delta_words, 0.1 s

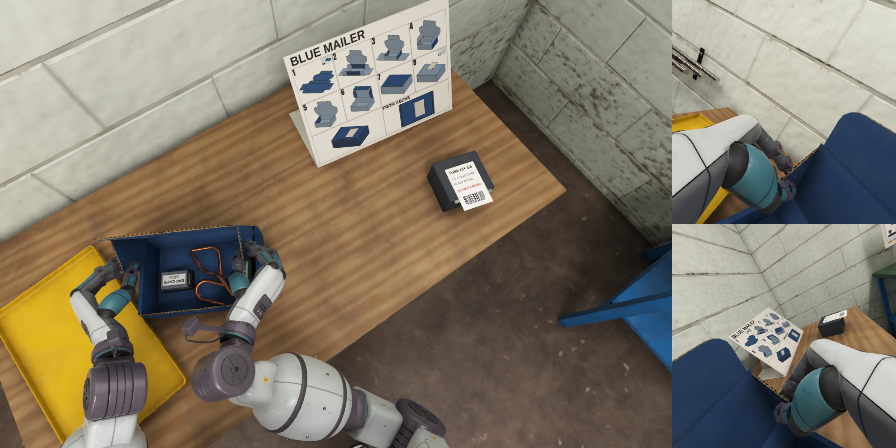R -189 805 223, -42 49 76, 87 -1 49, 0, tips 22 49 152, 26 70 156, 6 67 154. L -431 808 189, 20 49 85, 97 1 -24, 0, tips 24 -47 153, 35 -70 157, 6 -63 154. Base. Camera 978, 0 94 33, 100 0 0

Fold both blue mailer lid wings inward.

R left 3 down 10 near 3 tipnear 1 ccw 1t502523491i503474489m500494497 L right 7 down 9 tipnear 1 cw 2t498477491i494525489m500504498 B500500500
